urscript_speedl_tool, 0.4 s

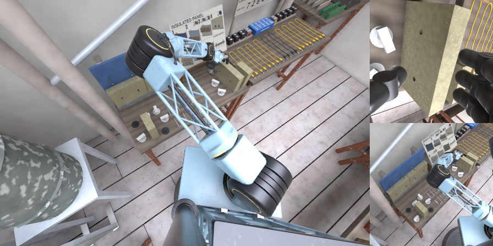R 242 806 811, 50 77 40, 54 -64 55, 64, tips 0 -44 176, 30 43 178, 0 42 178, -30 43 178. Base. Camera 1015, 0 91 42, 100 0 0

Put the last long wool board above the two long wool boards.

speedl(in_tool([-0.062, 0.125, 0.075, 0.57, -0.02, 0.25]), a=5)
rq_move(148)
set_thumb([0.000, 0.000, 0.000])
set_index([0.000, 0.000, 0.000])
set_middle([0.000, 0.000, 0.000])
set_ring([0.000, 0.000, 0.000])
set_base([0.000, 0.000, 0.000])
